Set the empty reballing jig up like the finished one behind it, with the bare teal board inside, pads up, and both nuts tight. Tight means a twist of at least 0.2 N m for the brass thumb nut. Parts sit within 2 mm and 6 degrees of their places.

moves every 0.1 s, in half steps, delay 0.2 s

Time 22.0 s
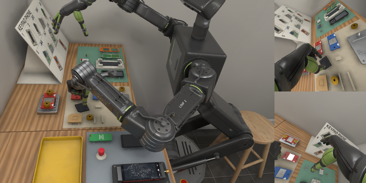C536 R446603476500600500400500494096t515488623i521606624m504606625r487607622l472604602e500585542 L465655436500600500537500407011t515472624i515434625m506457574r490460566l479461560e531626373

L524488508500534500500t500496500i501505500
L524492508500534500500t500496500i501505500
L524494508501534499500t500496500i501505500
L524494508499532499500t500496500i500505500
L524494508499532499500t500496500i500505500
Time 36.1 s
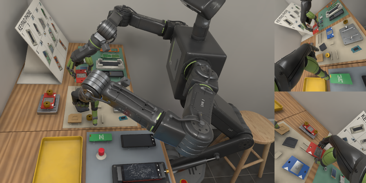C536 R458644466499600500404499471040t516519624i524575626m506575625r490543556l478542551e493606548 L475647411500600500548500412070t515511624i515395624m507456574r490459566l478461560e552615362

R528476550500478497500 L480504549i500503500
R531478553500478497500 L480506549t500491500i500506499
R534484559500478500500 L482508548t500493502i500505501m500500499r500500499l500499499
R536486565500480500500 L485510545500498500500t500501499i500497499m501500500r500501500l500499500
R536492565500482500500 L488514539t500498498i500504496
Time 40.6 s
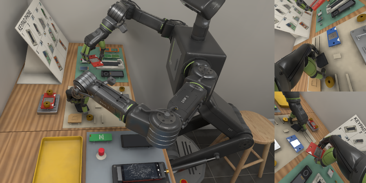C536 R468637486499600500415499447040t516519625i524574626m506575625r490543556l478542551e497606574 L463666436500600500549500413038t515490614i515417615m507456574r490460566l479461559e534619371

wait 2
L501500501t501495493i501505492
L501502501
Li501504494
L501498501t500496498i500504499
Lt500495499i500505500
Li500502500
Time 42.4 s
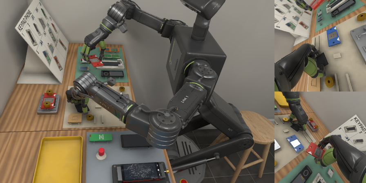C536 R468637486499600500415499447040t516519625i524574626m506575625r490543556l478542551e497606574 L463666435500600500549500413022t516479606i517428607m507456569r491460561l479460555e534619371

Lt499504502i500496500l500500501
Lt500503500i499495500m500500502r500500501l500500501
Rt500522495 Lt500502500m500500502r500500502l500500502
hold
Lt500501500m500500501l500500502
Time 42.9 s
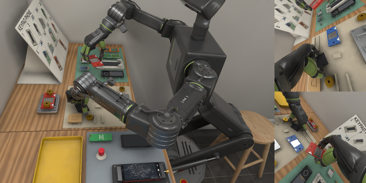C536 R468637486499600500415499447040t516519625i524574626m506575625r490543556l478542551e497606574 L463667435500600500549500413027t516482607i516424607m507456572r491460563l479461557e534619371

L501498501t500501500m500500501r499500501
L501500501
L501502501
L503504503
Lm500500501
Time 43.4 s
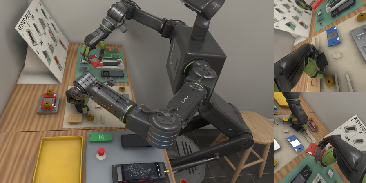C536 R468637486499600500415499447040t514519624i524574626m506575625r490543556l478542551e497606574 L463667435500600500549499413029t516484607i516423607m507456573r490460565l479461559e534620371

Lr500500501
L501498501
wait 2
Rt502522495 Li500505501
hold
Lt500499500i500500501
Lt500496500i500501499m500500499r500500499
L503500500t500495499i500503498m500500497r500500497l501500497
hold
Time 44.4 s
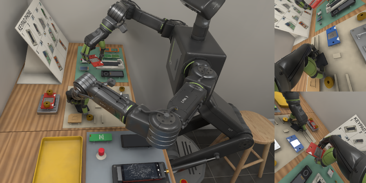C536 R468637486499600500415499447040t515519624i524574626m506575625r490543556l478542551e497606574 L463667436500600500549500413029t516484607i516424608m507456574r490460566l479461559e534620371

Lt501495499i501505499m500500497r500500497
L501498501m500500497r500500497l500500498
L501494501m500500497l500500498
Rt503522495 L501490501m500500497r500500497l500499498
L501484501
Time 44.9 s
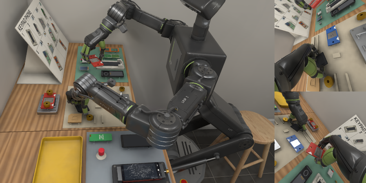C536 R468637486499600500415499447040t515519624i524574626m506575625r490543556l478542551e497606574 L464667435500600500549499413028t516482607i516423608m507456570r490460562l479461556e534620371

L501482501m500500497r500499498l500499498
L501482501
L501486501
L501490501t499496499m500499498r500499499l500499499
hold
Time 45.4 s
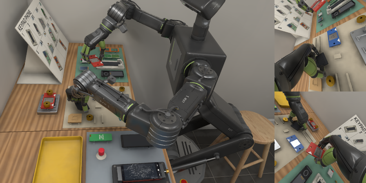C536 R468637486499600500415499447040t516519625i524574626m506575625r490543556l478542551e497606574 L464664435500600500549500413028t517482607i516423608m507456566r490460559l478460553e534619371

hold
L503496503r500499499
L506490503500506500500
L508482503500512500500
L513474505500518500500
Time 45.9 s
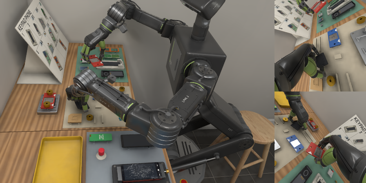C536 R468637486499600500415499447040t516519625i524574626m506575625r490543556l478542551e497606574 L464663435500600500548500412028t516482607i516423608m507455564r490458558l478459552e534619371

L515470505500522500500
L517478506500526500500
L517486506500528500500
L520490506500530500500
L520490506500530500500
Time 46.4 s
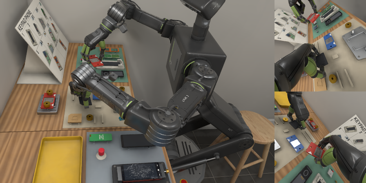C536 R468637486499600500415499447040t516519625i524574626m506575625r490543556l478542551e497606574 L467658436500600500530500405028t516482607i516423608m507455564r490458557l478459552e533618371

L518490508500528500500
L518490508499528499500
L518490508499530499500e486494511
L518490508500530500500
L518492508500528500500
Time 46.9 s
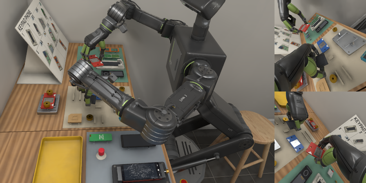C536 R468637486499600500415499447040t516519625i524574626m506575625r490543556l478542551e497606574 L472656437500600500502500400028t516482607i516423608m507455564r490458557l478459552e531618373

L520494509500528500500
L520494509500528500500
L520494509499530499500
L520496509499530499500
L520496509500528500500
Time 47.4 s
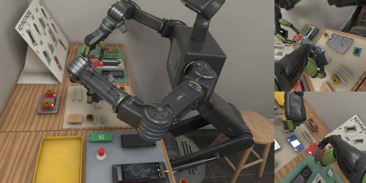C536 R468637486499600500415499447040t516519625i524574626m506575625r490543556l478542551e497606574 L477654439500600500475500403028t516482607i516423608m507455564r490458557l478459552e528618375

L521496511500528500500e490494510
L521496511500530500500
L521496511500530500500
L522496509500528500500
L525498509499528499500
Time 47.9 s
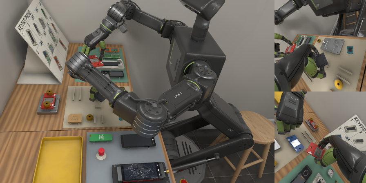C536 R468637486499600500415499447040t516519625i524574626m506575625r490543556l478542551e497606574 L482654441500600500449500414028t516482607i516423608m507455564r490458557l478459552e524618378

L527498511499530499500
L527498511500530500500
L527498511500528500500
L528498509499528499500
L529498511499530499500e490498510
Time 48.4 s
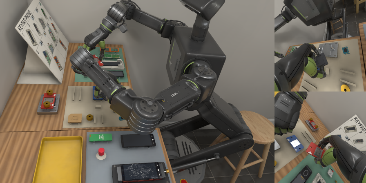C536 R468637486499600500415499447040t516519625i524574626m506575625r490543556l478542551e497606574 L488654444500600500427500431028t516482607i516423608m507455564r490458557l478459552e521618381

L531500512500530500500
L529502511500528500500
L528504509500528500500
L528500509500528500500
L527502508500528500500e493496510
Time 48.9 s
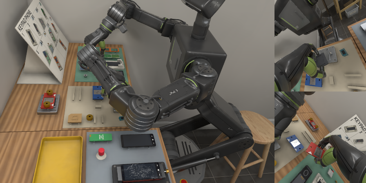C536 R468637486499600500415499447040t516519625i524574626m506575625r490543556l478542551e497605574 L496654446500600499411500454028t516482607i516423608m507455564r490458557l478459552e519618383

L522504506500528500500
Rt501522495i499489498 L520512506499526499500
L515518505500522497500
L513522502501514499500e497506503
L510518502500508500500
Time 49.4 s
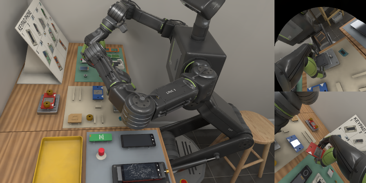C536 R468637486499600500415499447040t516519625i524574626m506575625r490543556l478542551e497606574 L501656448500600499403500476028t516482607i516423608m507455564r490458557l478459552e516619386

L507510502
L504502502500502500500
hold
hold
hold
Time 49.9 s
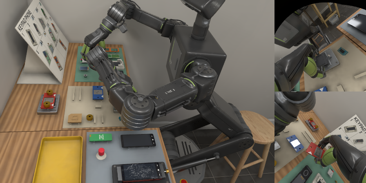C536 R468637486499600500415499447040t515519625i524574626m506575625r490543556l478542551e497606574 L503660448501600499401500484028t516482607i516423608m507455564r490458557l478459552e516620387

L500500500
L500502500
L500504500
L501506499
L503506500
L501506501e500496497
L501504501
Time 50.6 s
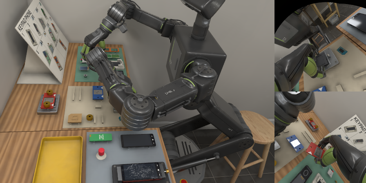C536 R468637486499600500415499447040t515519625i524574626m506575625r490543556l478542551e497606574 L503662448501600500401501484028t516482607i516423608m507455564r490458557l478459552e516621386

L501502501
L501504501
hold
L503502500
hold
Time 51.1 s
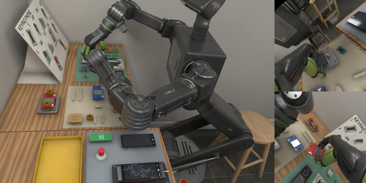C536 R468637486499600500415499447040t515519625i524574626m506575625r490543556l478542551e497606574 L503663448501600500401501484028t516482607i516423608m507455564r490458557l478459552e516621386

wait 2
Lt501497500i500504499
Lt500499500i500501500
Lt500501500i500499500
Lt500502500i500498500
hold
L501498501
L501496501m500501503r500500502l500500502
L501492501m500501506r500501504
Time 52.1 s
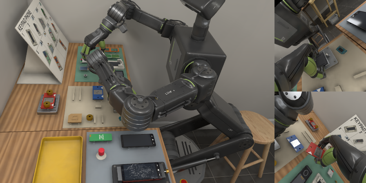C536 R468637486499600500415499447040t515519625i524574626m506575625r490543556l478542551e497606574 L503664448501600499401500484030t516484607i516422608m507455564r490458557l478459552e516621386

L501486501m500501507l501502504
L501480501m500500506l500501503
L500478503m500500504r500500502
L500484503r500500502l500500502
Lm500500502
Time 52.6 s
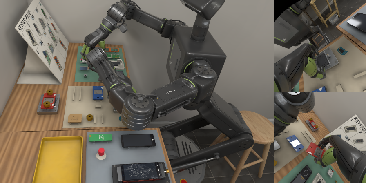C536 R468637486499600500415499447040t515519625i524574626m506575625r490543556l478542551e497606574 L503662448501600499401501484031t516485607i516422608m507456571r490459561l478460556e516620386

Lr500500502l500500502
Lr500500502
Ll500500501
Lr500501502l501501501
L503500500l501501501
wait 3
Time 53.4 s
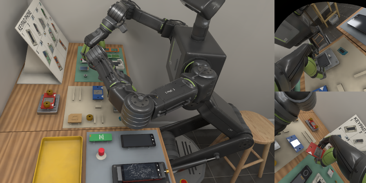C536 R468637486499600500415499447040t515519625i524574626m506575625r490543556l478542551e497606574 L503660448501600500401501484031t516485607i516422608m507456574r490460566l479461559e516619387

L503494494501498501500t500499500i500501500
L503488486504494502500
L502484479507492502500t500497499i500503499m500500499r500500499l500500499
L504484472507490502500t500498499i500502500m499500500r500499500l500500501
L507488463508486503500t500497499i500503499m500500499r500500499l500500499
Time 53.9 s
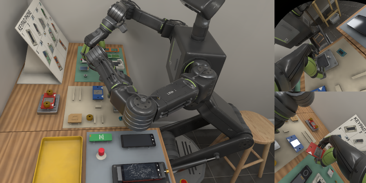C536 R468637486499600500415499447040t515519624i524574626m506575625r490543556l478542551e497606574 L503659446500600502402500481029t516484607i516422608m507456574r490460566l479461559e518619385

L508494456508486503500t500499500i500500501m500500501r500500501l500500501
L510498455508486503500t500497500i500502500m500500499r500500499l500500499
L510498455508486503500t500499500m500500501r500500501l500500501e552498462
L511500459508488503500t500499500i500503500m500500499r500500499l500500499
L511502465507488502500t501499500i500501500m500500501r500500501l500500501
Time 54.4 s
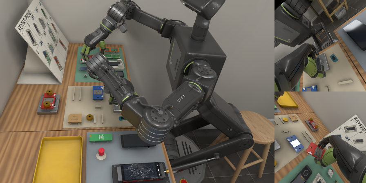C536 R468637486499600500415499447040t515519625i524574626m506575625r490543556l478542551e497606574 L505657435496599510405499469025t516480606i516425608m506456574r490460566l479461559e529620374

L506510475504490502500i500502500m500500499r500500499l500500499
L502518482504496502500i500501500m500500501r500500501l500500501
L502520487503498500500i500502500m500500499r500500499l501500500
L503518492i500499500m500500501r500500501
L503510497i500499500
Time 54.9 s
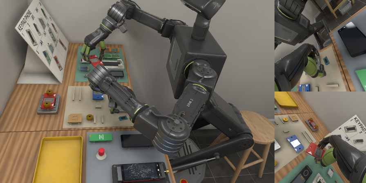C536 R468637486499600500415499447040t515519625i524574626m506575625r490543556l478542551e497606574 L506660427494599515408500462022t517479606i517428607m506456574r490460566l478461559e539621368

Li500499500
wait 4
L500496503
hold
hold
hold
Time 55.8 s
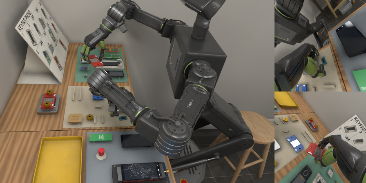C536 R468637486499600500415499447040t515519625i524574626m506575625r490543556l478542551e497606574 L506662426494599515408500461022t517479606i517427607m506456575r490460566l479461560e541622367

L501504504
L501508507
L500512506
L501514504
L501512501
L501510501
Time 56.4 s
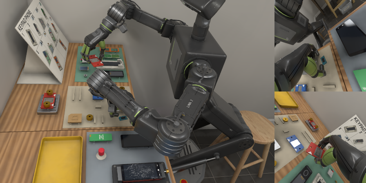C536 R468637486499600500415499447040t515519624i524574626m506575625r490543556l478542551e497606574 L506664427494599515408500461022t517479606i517427607m506456575r490460566l479461560e540623367

L501508501
L501506501
L501502501
L503502500501498501500
hold
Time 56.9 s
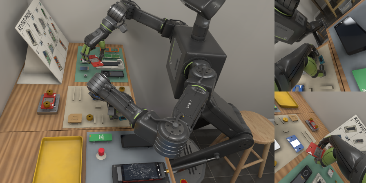C536 R468637486499600500415499447040t515519625i524574626m506575625r490543556l478542551e497606574 L506667427494599515408500461022t517479606i517427607m506456575r490460566l479461560e540624367

hold
hold
L501500504
hold
hold
hold
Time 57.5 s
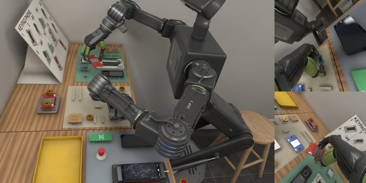C536 R468637486499600500415499447040t515519624i524574626m506575625r490543556l478542551e497606574 L506668427493599516408500461022t517479606i517427607m506456575r490460566l479461560e541624367

hold
Lt500495500i500504501
hold
Li500504500
Lt500499500i500505500
Lt500502500i500501500m500500499r500500499
Lt500499499i501504499m500500497r500500497l500500498
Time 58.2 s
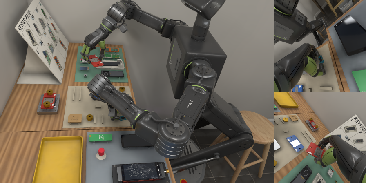C536 R468637486499600500415499447040t515519625i524574626m506575625r490543556l478542551e497606574 L506668427493599516408500461016t517475606i517431608m506456575r490460566l479461560e541624367

hold
Lt500496499i500504499m500500497r500500497l500500497
Li500504499m500500497r500500497
Lm500500497r500500497l500500498
Lm500500497r500500497l500499498
L501498501m500500497r500500497l500499498
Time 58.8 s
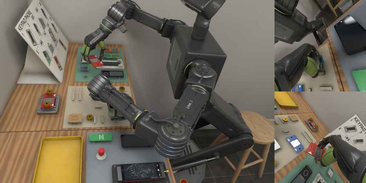C536 R468637486499600500415499447040t515519624i524574626m506575625r490543556l478542551e497606574 L506668427493599516408500461017t517475606i517432607m506456571r490460563l479461557e541624367

L501494501
L501488501m500500497r500499498l500499498
L503484500
L503482500t500497500i500503500m500499498r499499499
L503480503r499499499
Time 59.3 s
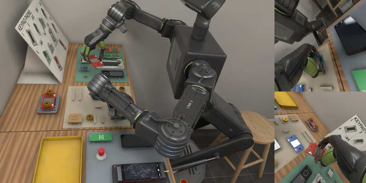C536 R468637486499600500415499447040t515519625i524574626m506575625r490543556l478542551e497606574 L506667427493599516408500461013t517473606i518434607m506456566r491460559l479460554e541624367

L501480504t500497501i500503501m500500509r500501508l500502507
L500482503t501497501i500504501m500501510r500501508
L501488501t501497501
Lt501497500i501505500
Lt500497500i501505500
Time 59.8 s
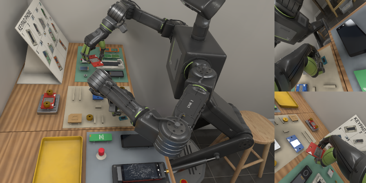C536 R468637486499600500415499447040t515519625i524574626m506575625r490543556l478542551e497606574 L506663427493599516408500461008t517470606i518438607m506456569r490460562l478461556e541623367

Lt500497499i501505500
Lt500497500i500505500
Lt500502500i500505500
Lt500500499i500502499
Lt501497498i501503498m500500497r500500497l501500498
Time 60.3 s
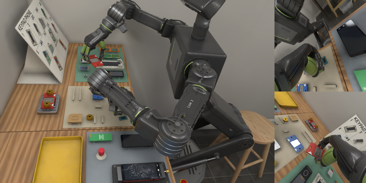C536 R468637486499600500415499447040t515519625i524574626m506575625r490543556l478542551e497606574 L506662427493599516408500461000t518465606i519445608m506457574r490460566l478461560e541623367

L501498501500502500500t500505501i499487500m499500500r500500501l501500500
L501502501500504500500t500506501i498487501m500500501r500500501
L501504501497504500500t499510501i498485501l500500501
L501506501496504498500t499511501i498488500
L501508501496502498500
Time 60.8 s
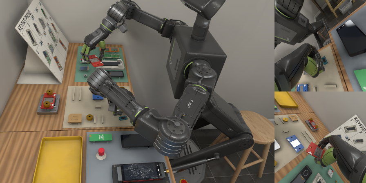C536 R468637486499600500415499447040t515519625i524574626m506575625r490543556l478542551e497606574 L506662427494598516408500461002t518466606i519442607m506457573r490460565l479461559e540623367

Rt502523494m499490498 L501508501496500498500t499505500
L501508501i500499500
L501510501497500500500
L501510501
L501508501e501496499
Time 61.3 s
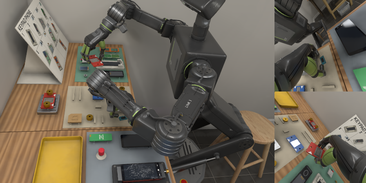C536 R468637486499600500415499447040t516519624i524575626m506575626r490543556l478542551e497606574 L506665427495599513407500463022t517479607i517427608m506457575r490460566l479461560e539624368

L501506501
L501504501
L503502500
hold
hold
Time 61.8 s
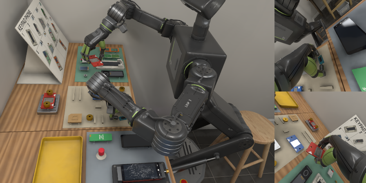C536 R468637486499600500415499447040t516519624i524575626m506575626r490543556l478542551e497606574 L506668427495599512407500463022t516479607i517427608m506457575r490460566l479461560e539623368

hold
Lt501495500i501505500
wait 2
Lt500499500i500502500
Lt500500499i500502499m500500499r500500499l500500499
Lt500498498i500504498m500500497r500500497l500500497
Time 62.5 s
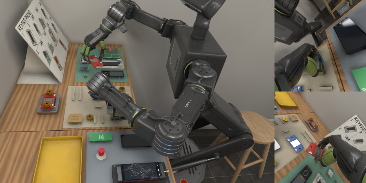C536 R468637486499600500415499447040t516519624i524575626m506575626r490543556l478542551e497606574 L506668427495599512407500463017t517476607i517431608m506457575r490460566l479461560e539624368

Ll501500497
Lt500496499i500504499m500500497r500500497
Li501505499m500500497r500500497l501499497
Lm500500497
Lm500500497r500500497
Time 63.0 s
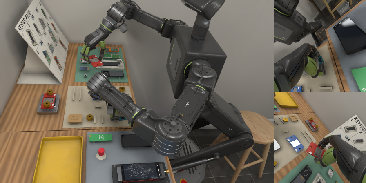C536 R468637486499600500415499447040t516519624i524575626m506575626r490543556l478542551e497606574 L506668427495599512407500463017t517476607i517432607m506457571r490460563l479461557e539624368

Lm500500497r500499497l500500498
L503498497
L504498496m500500497l500499498
Rt501522495i499488498m500489497 L504500493497500500500
L506500492496500498500m500499498r500499499l500499499
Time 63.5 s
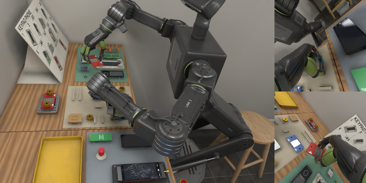C536 R468637486499600500415499447040t516519624i524575626m506575626r490543556l478542551e497606574 L506668426495599512407500463017t517476607i517432608m506456567r490459559l479460553e539623368

L506500492494500497500
L506500492492500497500
L506500492489500497500
L506500495489500497500
L503498497487500495500
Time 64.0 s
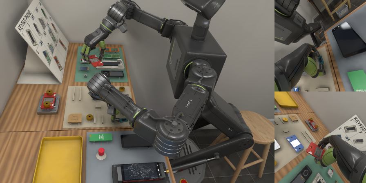C536 R468637486499600500415499447040t515519624i524575626m506575626r490543556l478542551e497606574 L507668424497600507407500463017t517476607i517432608m506456564r490458558l479459552e540623368

L501498499490500495500
hold
Lt500497499i500503499r499499499
L504498502i500502500
Lt500497501i500503502m500501510r500502509l500502508
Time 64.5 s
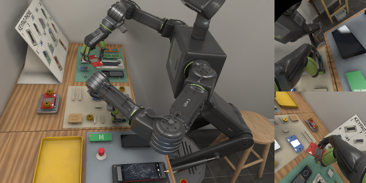C536 R468637486499600500415499447040t515519624i524575626m506575626r490543556l478542551e497606574 L507668422500600500407500463012t517472606i518436606m506456564r490458558l479459552e538623369

Lt500497501i500503502
Lt500497501i500504501
Lt501496500i501504500
Lt501496500i501505500
Li500505500
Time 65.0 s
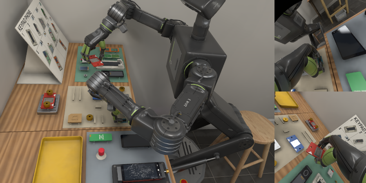C536 R468637486499600500415499447040t515519624i524575626m506575626r490543556l478542551e497606574 L508668422500600500407500463004t517468606i518441608m506457574r490460566l478461560e538623369

Lt500503500i499494500
L501496501t500506500i498488500
L500494503t500504500
L500494503499504501500t499511500i498486500
L500494506500508500500i499492500
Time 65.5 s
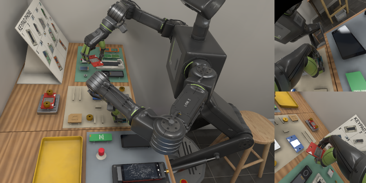C536 R468637486499600500415499447040t515519624i524575626m506575626r490543556l478542551e497606574 L508668422500600500407500463005t518468606i518439607m506457574r490460566l478461560e538623369

L500496506500510500500i499496500
L500498506500510500500
L501500504
L500502503
L501504501
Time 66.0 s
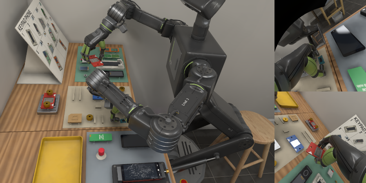C536 R468637486499600500415499447040t515519624i524575626m506575626r490543556l478542551e497606574 L507667423500600500405500470022t517479606i517427607m506457574r490460566l478461560e536623370

L503504503500502500500
L503502503
L501502501
hold
Li500499501
hold
